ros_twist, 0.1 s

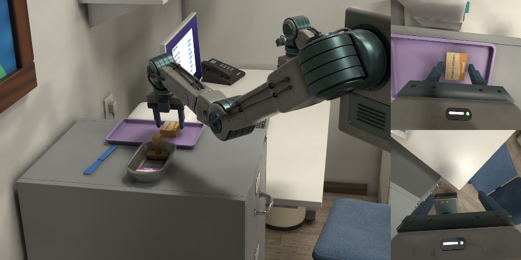R 724 -240 84, 0 0 -100, 0 -100 0, 110. L 824 170 37, 21 -21 -96, -70 -71 0, 62. Camera -790 1085 793, 78 -49 -39, -54 -84 -3

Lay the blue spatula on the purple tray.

right_twist: {linear: {x: 0.000, y: 0.000, z: 0.000}, angular: {x: 0.00, y: 0.00, z: 0.00}}
right_gripper: {position: 0.110}
left_twist: {linear: {x: -0.003, y: 0.023, z: 0.187}, angular: {x: 0.08, y: 0.02, z: -0.09}}
left_gripper: {position: 0.050}
